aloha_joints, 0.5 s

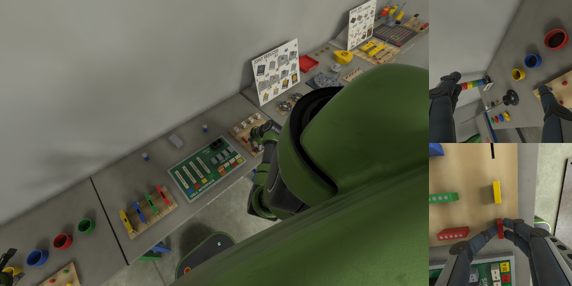R joints 54 4 85 31 -69 120, 380 -549 36, -6 0 -100, -100 -1 6, 6, tips 0 -12 146, 12 11 147, -12 11 147. L joints 36 1 120 0 -109 0, 473 511 248, 63 47 -62, -50 -37 -78, 126, tips 0 75 145, 12 -74 147, -12 -74 147. Torso joints 775. Base. Head -37 57. Camera 88 -42 927, 43 -33 -84, -60 -80 0
[0.637, 0.011, 2.091, -0.001, -1.900, 0.003, 1.00, 0.000, 0.075, 0.145, 0.012, -0.074, 0.147, -0.012, -0.074, 0.147, 0.935, 0.075, 1.485, 0.540, -1.205, 2.088, 0.05, 0.000, -0.012, 0.146, 0.012, 0.011, 0.147, -0.012, 0.011, 0.147, 0.775, 0.000, 0.000, 0.000, -0.648, 0.999]

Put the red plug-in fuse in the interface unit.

[0.638, 0.011, 2.091, -0.001, -1.900, 0.002, 1.00, 0.000, 0.075, 0.145, 0.012, -0.074, 0.147, -0.012, -0.074, 0.147, 0.886, 0.022, 1.642, 0.504, -1.276, 2.190, 0.00, 0.000, 0.016, 0.128, 0.012, -0.011, 0.135, -0.012, -0.011, 0.135, 0.775, 0.000, 0.000, 0.000, -0.645, 1.000]
